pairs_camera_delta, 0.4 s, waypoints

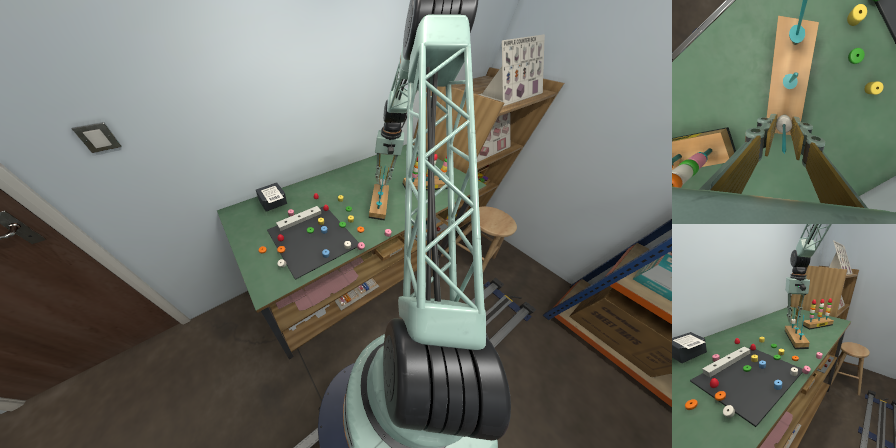R 246 -234 1174, 0 69 72, -98 -16 16, 29. Camera 785, 0 -69 -72

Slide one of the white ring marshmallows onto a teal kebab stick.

position x=+0 y=+1 z=+1 rotation rx=+0.2 ry=+0.1 rz=+0.0 grip=+16
